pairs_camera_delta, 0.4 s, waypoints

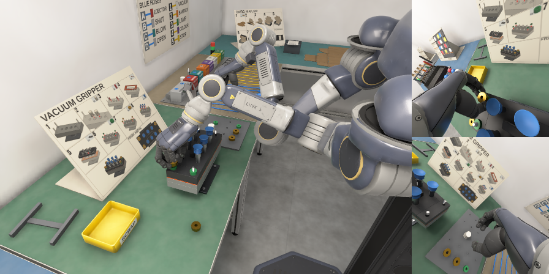R 65 -154 948, -1 82 57, -98 -12 16, 32, tips 15 23 124, 24 70 125, 7 70 126, -10 40 66, -21 39 60. L -93 67 729, 0 82 57, 90 -25 36, 18, tips 14 -30 124, 23 -63 125, 5 -62 125, -9 -40 59, -21 -39 53. Base. Camera 1411, 0 -82 -57

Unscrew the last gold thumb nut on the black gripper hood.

R: position x=+0 y=+0 z=+0 rotation rx=+0.1 ry=+0.0 rz=+0.0 grip=-1 thumb thumb_x=-1 thumb_y=+1 thumb_z=+0 index index_x=+0 index_y=+0 index_z=+0 middle middle_x=+0 middle_y=+0 middle_z=+0 ring ring_x=+0 ring_y=+0 ring_z=+0 little little_x=+0 little_y=+0 little_z=+0 | L: position x=+0 y=+0 z=+0 rotation rx=+0.0 ry=-0.5 rz=-0.4 grip=+1 thumb thumb_x=+0 thumb_y=+1 thumb_z=+0 index index_x=+0 index_y=-1 index_z=+0 middle middle_x=+0 middle_y=-1 middle_z=+0 ring ring_x=-1 ring_y=+0 ring_z=-1 little little_x=-1 little_y=+0 little_z=-1 | base forward=+0 left=+0 turn_left=+0.0
